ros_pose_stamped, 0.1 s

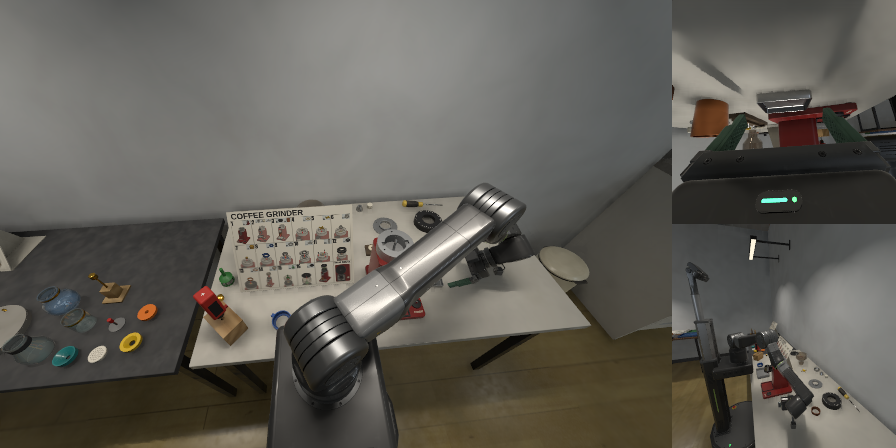R 364 -463 51, 12 76 -64, -99 16 0, 110. Base. Camera -89 -11 816, 69 -6 -73, -8 -100 0
pose: {position: {x: 0.3642, y: -0.4626, z: 0.0512}, orientation: {x: -0.586, y: 0.690, z: 0.277, w: 0.323}}
gripper: {position: 0.1098}
base: {forward: 0.0000, left: 0.0000, turn_left: 0.000}

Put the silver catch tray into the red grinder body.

pose: {position: {x: 0.3643, y: -0.4626, z: 0.0513}, orientation: {x: -0.586, y: 0.690, z: 0.277, w: 0.323}}
base: {forward: -0.0001, left: -0.0001, turn_left: 0.000}
